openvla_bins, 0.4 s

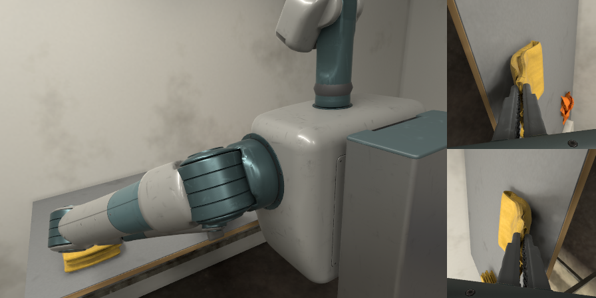R 44 215 1117, -57 36 74, 34 92 -20, 5. L -58 241 1066, -11 24 96, -34 -92 19, 6. Base. Camera 665, -8 -94 -34

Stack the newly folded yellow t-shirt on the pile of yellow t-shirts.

123 107 127 102 135 114 0 123 107 128 103 135 115 9 128 128 128
